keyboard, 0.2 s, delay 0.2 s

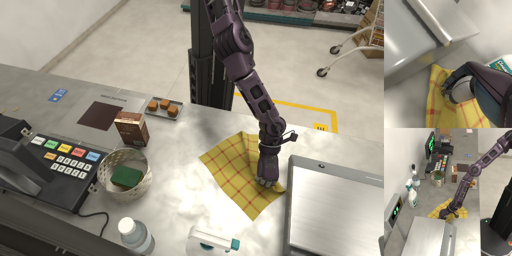R 230 703 328, 0 100 0, -8 0 -100, 0, tips 13 36 103, 17 47 105, 3 45 104, -10 41 102, -23 43 92. Camera 717, -2 78 62, 100 3 0

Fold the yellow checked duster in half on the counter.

> d1 w24 q5
